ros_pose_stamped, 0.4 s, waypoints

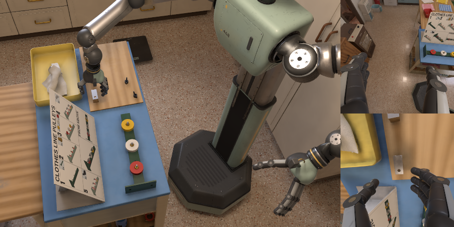R 563 -381 99, 9 -3 -100, -93 35 -9, 72, tips 0 -51 145, 23 38 146, 0 39 146, -23 38 147. L 393 474 467, 72 -15 -68, -27 -96 -8, 126, tips 0 76 145, 23 -74 147, 0 -74 147, -23 -74 147. Base. Camera 912 602 1431, -36 -43 -83, -82 56 7
right_pose: {position: {x: 0.5633, y: -0.3807, z: 0.0987}, orientation: {x: -0.568, y: 0.822, z: -0.038, w: 0.027}}
right_gripper: {position: 0.0725}
right_thumb: {thumb_x: 0.0000, thumb_y: -0.0514, thumb_z: 0.1449}
right_index: {index_x: 0.0230, index_y: 0.0384, index_z: 0.1465}
right_middle: {middle_x: 0.0000, middle_y: 0.0387, middle_z: 0.1465}
right_ring: {ring_x: -0.0230, ring_y: 0.0385, ring_z: 0.1465}
left_pose: {position: {x: 0.3928, y: 0.4740, z: 0.4673}, orientation: {x: 0.906, y: -0.140, z: 0.399, w: 0.020}}
left_gripper: {position: 0.1261}
left_thumb: {thumb_x: 0.0000, thumb_y: 0.0758, thumb_z: 0.1449}
left_index: {index_x: 0.0230, index_y: -0.0741, index_z: 0.1465}
left_middle: {middle_x: 0.0000, middle_y: -0.0741, middle_z: 0.1465}
left_ring: {ring_x: -0.0230, ring_y: -0.0741, ring_z: 0.1465}
base: {forward: 0.0000, left: 0.0000, turn_left: 0.000}

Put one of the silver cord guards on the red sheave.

right_pose: {position: {x: 0.5636, y: -0.3801, z: 0.0917}, orientation: {x: -0.568, y: 0.823, z: -0.002, w: 0.002}}
right_gripper: {position: 0.0485}
right_thumb: {thumb_x: 0.0000, thumb_y: -0.0355, thumb_z: 0.1449}
right_index: {index_x: 0.0230, index_y: 0.0283, index_z: 0.1465}
right_middle: {middle_x: 0.0000, middle_y: 0.0287, middle_z: 0.1465}
right_ring: {ring_x: -0.0230, ring_y: 0.0285, ring_z: 0.1466}
left_pose: {position: {x: 0.3927, y: 0.4738, z: 0.4674}, orientation: {x: 0.906, y: -0.140, z: 0.399, w: 0.020}}
